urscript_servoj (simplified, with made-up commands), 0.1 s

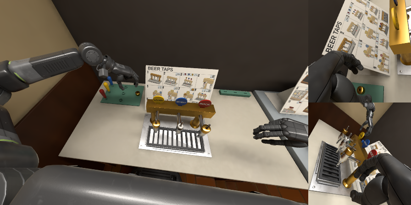R joints 108 114 -111 112 142 -72 -83, 251 -386 222, 14 38 -91, 31 86 40, 26, tips 15 26 124, 24 67 126, 7 68 126, -10 40 66, -21 39 60. L joints 96 60 -94 107 100 -53 -13, 463 192 231, -1 0 -100, -55 84 0, 55, tips 15 -12 124, 24 -82 125, 6 -81 125, -10 -40 66, -21 -39 59. Torso joints 318. Base. Head 7 52. Camera 76 8 621, 60 7 -80, 12 -99 0
right: servoj([1.8807, 1.9974, -1.9395, 1.9524, 2.4742, -1.2565, -1.4528])
right: rq_move(185)
right: set_thumb([0.015, 0.026, 0.124])
right: set_index([0.024, 0.067, 0.126])
right: set_middle([0.007, 0.068, 0.126])
right: set_ring([-0.010, 0.040, 0.066])
right: set_little([-0.021, 0.039, 0.060])
left: servoj([1.6710, 1.0404, -1.6467, 1.8598, 1.7452, -0.9172, -0.2208])
left: rq_move(110)
left: set_thumb([0.015, -0.012, 0.124])
left: set_index([0.024, -0.082, 0.125])
left: set_middle([0.006, -0.081, 0.125])
left: set_ring([-0.010, -0.040, 0.066])
left: set_little([-0.021, -0.039, 0.059])
set_torso([0.318])
set_base([0.000, 0.000, 0.0000])
set_head([0.1188, 0.9021])

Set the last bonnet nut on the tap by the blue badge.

right: servoj([1.8806, 1.9971, -1.9412, 1.9520, 2.4742, -1.2558, -1.4540])
right: set_thumb([0.015, 0.025, 0.124])
right: set_index([0.024, 0.066, 0.126])
left: servoj([1.6164, 0.9879, -1.6497, 1.7270, 1.7416, -0.8773, -0.2816])
left: rq_move(109)
left: set_ring([-0.010, -0.040, 0.065])
set_head([0.1164, 0.9017])
